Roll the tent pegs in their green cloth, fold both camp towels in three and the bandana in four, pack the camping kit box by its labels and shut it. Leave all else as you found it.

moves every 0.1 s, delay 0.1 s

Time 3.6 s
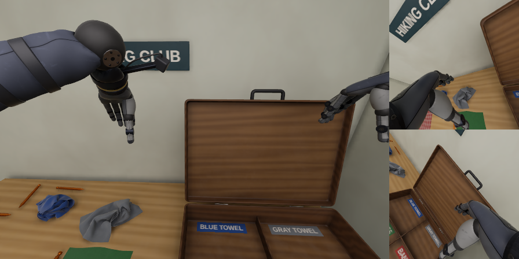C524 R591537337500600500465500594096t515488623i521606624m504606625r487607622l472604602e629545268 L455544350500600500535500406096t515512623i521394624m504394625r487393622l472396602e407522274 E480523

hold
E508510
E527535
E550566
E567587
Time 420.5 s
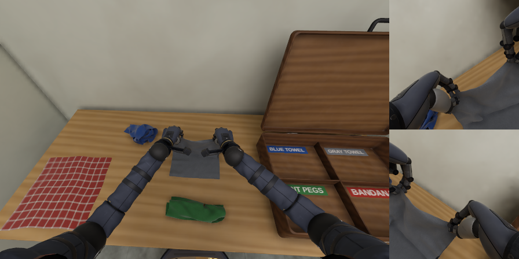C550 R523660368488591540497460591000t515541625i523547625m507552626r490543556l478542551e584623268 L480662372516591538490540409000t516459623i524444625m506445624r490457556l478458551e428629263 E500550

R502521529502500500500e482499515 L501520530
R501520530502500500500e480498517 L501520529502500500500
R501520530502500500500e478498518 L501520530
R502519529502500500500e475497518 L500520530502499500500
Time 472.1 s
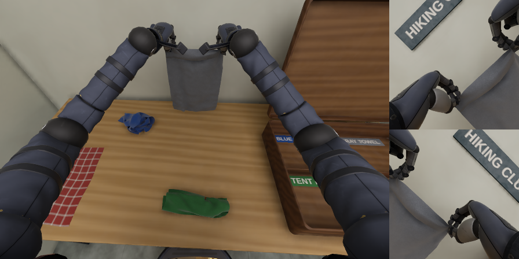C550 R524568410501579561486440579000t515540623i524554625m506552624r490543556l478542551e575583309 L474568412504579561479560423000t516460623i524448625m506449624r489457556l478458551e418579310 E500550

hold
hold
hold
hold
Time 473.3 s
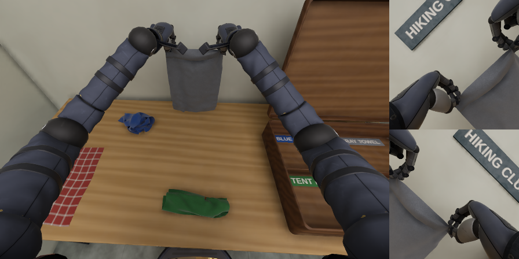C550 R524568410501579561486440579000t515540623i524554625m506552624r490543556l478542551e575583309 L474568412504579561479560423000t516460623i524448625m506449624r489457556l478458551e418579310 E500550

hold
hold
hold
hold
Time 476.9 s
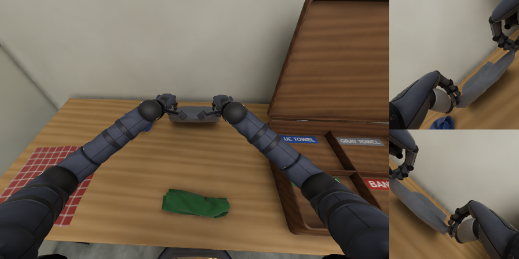C550 R522628377500595531487469594000t515540623i524554625m506552624r490543556l478542551e585611285 L473628379503595531479531407000t516460623i524448625m506449624r489457556l478458551e407606287 E500550

R499523473492500500500 L499523472492500500500
R498522473491500500500 L499523472491500501500
R498522471491499500500 L498521472491500501500
R499521471491499500500 L498520471491500500500
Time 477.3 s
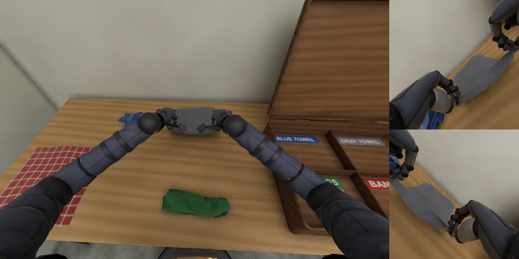C550 R522638364499598520487480597000t515540623i524554625m506552624r490543556l478542551e588614280 L473638366502598520479520404000t516460623i524448625m506449624r489457556l478458551e404609282 E500550

R499520471491500501500 L499520471491500500500
R499520471491500501500 L499521471491501500500e494502491
R499520472490500500500 L499520472490501501500
R498517473489500500500 L499517473489500501500
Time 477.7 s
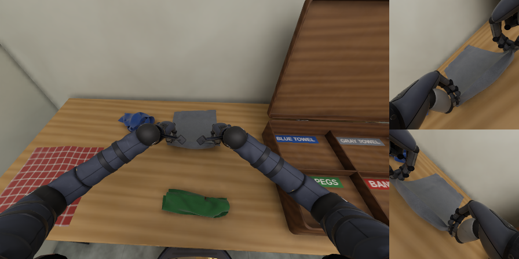C550 R521647351499600506487493599000t515540623i524554625m506552624r490543556l478542551e589617275 L472647353502600506478507403000t516460623i524448625m506449624r489457556l478458551e401611277 E500550

R498514474489500501500 L499514474489500500500
R499512475489500501500 L499513474489500500500
R499512477489500500500 L499511476489500501500
R499507486493500500500 L499506486493500501500
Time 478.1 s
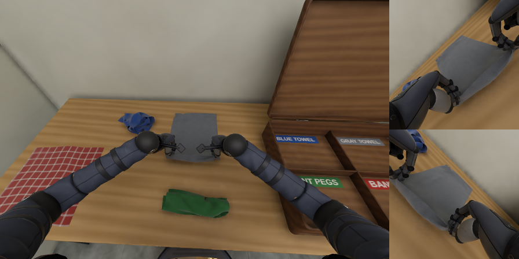C550 R521653339498599490487510599000t515540623i524554625m506552624r490543556l478542551e589619271 L472654341502599490478491403000t516460623i524448625m506449624r489457556l478458551e400612274 E500550

R500502495
R500500499499500500500 L500501500499500500500
hold
hold
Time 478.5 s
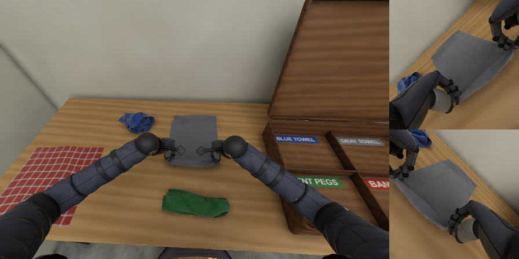C550 R521655336498599485487514598000t515540623i524554625m506552624r490543556l478542551e589619271 L471655338501599485478486403000t516460623i524448625m506449624r489457556l478458551e400612274 E500550

hold
hold
R500502498498500500500 L500502498498500500500
R500505496496500500500 L500505496496500500500
R500506496496500500500 L500506495496500500500
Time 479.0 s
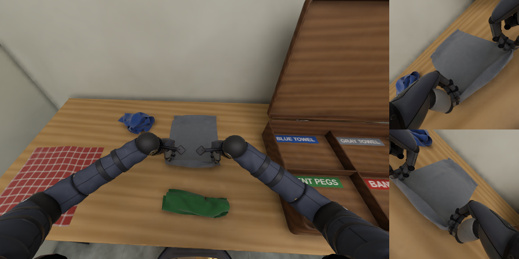C550 R521656335498598483487517598000t515540623i524554625m506552624r490543556l478542551e589619271 L471656337501598483478483404000t516460623i524448625m506449624r489457556l478458551e400612275 E500550

R500507496496500500500 L500507496496500500500
R500509500499500500500 L500509500499500500500
R500510505503500500500 L500510505503500500500
R500511508505500500500e502500499 L500511508504500500500
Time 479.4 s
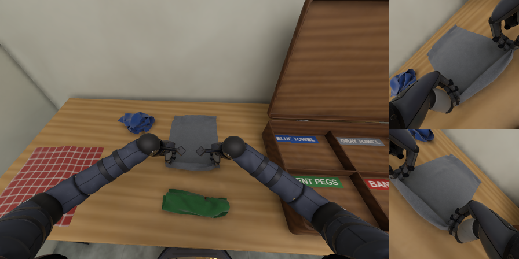C550 R521659335498598481487518597000t515540623i524554625m506552624r490543556l478542551e588620271 L471660337501598481479482404000t516460623i524448625m506449624r489457556l478458551e401613274 E500550

R501511508505500500500 L501510508505500500500
R501509507507500500500 L501509506508500500500
R500508504510500500500 L500507504510500499500
R500506502511500499500 L500506503511500499500
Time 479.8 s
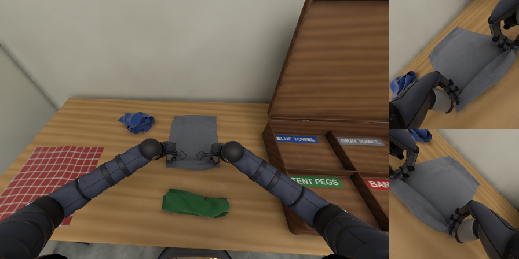C550 R521664338498600492487507599000t515540623i524554625m506552624r490543556l478542551e589620268 L472664340501600492478492403000t516460623i524448625m506449624r489457556l478458551e401614271 E500550

R500506502510500499500 L500506503511500500500
R501505502506500500500
R501504501502500500500i499494498 L500502501502500500500
L500503501
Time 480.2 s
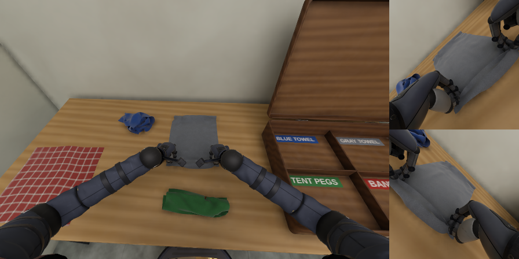C550 R521664340498600502487498599000t515540623i524554625m506552624r490543556l478542551e590621266 L472665342502600502478503402000t516460623i524448625m506449624r489457556l478458551e401616269 E500550

hold
R501503500
hold
R501504498t501506498i499497499m500499499r500500501l500500501 L499503499t500493498i499503499m500501499r500501501l501501501
R501504496t500498500i499504500m501506501r500499502l501497503 L498503496t500502500i500495500m501494500r500500502l500500503
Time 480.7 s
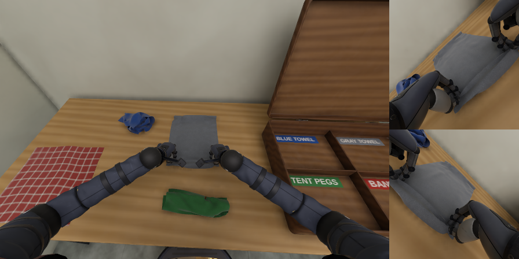C550 R521664340498600503487497599000t515540623i524554625m506552624r490543556l478542551e590621266 L472665342502600503478503402000t516459623i524448625m506449624r489457556l478458552e400616268 E500550

R502504495t500490502i500510501m501511502r500497506l501498505 L498503495t499510501i500489500m501488501r501503506l501503505
R502503494t500488502i500510501m500511502r500498508l501498507 L498502494t499512501i500489500m501488501r500502508l501502506
R501502495t499489502i500508500m500511502 Lt499514502i500491500m500492501r500501506
Rt499491501i500505500m500509502 L499503498t499512502i500497500l500500503
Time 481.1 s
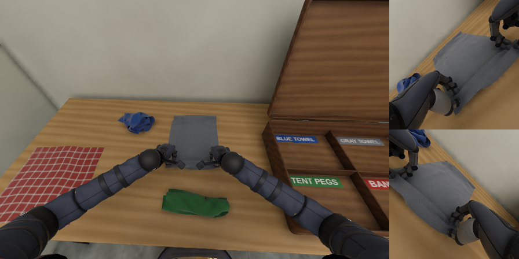C550 R521664338498600502487497599016t515532624i524564626m506562624r490540564l479539558e591621264 L471665340502600503478503402015t515466623i524436625m507436625r490460564l479461558e399616267 E500550

Rt500493501i500501500r500500502l500500501 L499503499t499510502r500500502
Ri500499500m500505501 Lt499509502
Rt500493500i500501500m500508501 Lt500512501i500497500m500497500
R501503498t500485500i500509500m500515501 L499504497t500520500i500490500m500490500
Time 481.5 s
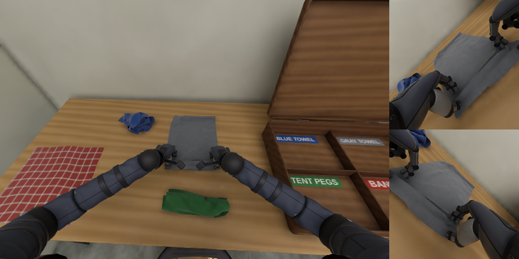C550 R521664338498600502487497599025t515527624i524566626m506567625r490540566l479539559e591621264 L471664340502600503478503402022t515471624i524435625m506434625r490460566l478461559e399616267 E500550

R501503495t500484500i500510500m500516501 L498504495t500520500m500491500
R502503494t500487499i500509499m500513500 L498504493t500517500
R501503494i500502500 L498504493t499512500e495498497
R501503496t500499500i500499500m500505501 L498504495t499508500
